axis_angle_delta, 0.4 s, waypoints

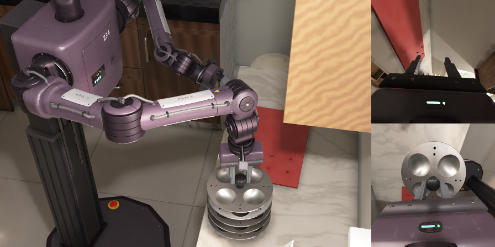R 590 -89 184, 1 0 -100, -88 -47 -1, 32. L 441 269 145, 96 -14 -26, 26 -4 97, 60. Base. Camera 931 -1078 1387, -33 65 -69, 91 41 -4

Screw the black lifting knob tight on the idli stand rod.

right position: 0.1 -0.2 -0.4; rotation: -0.01 0.34 -0.94 1.3; gripper: 5.4
left position: 0.1 0.0 0.0; rotation: -0.92 -0.15 -0.35 0.4; gripper: 6.0
base: 0.0 0.0 0.0
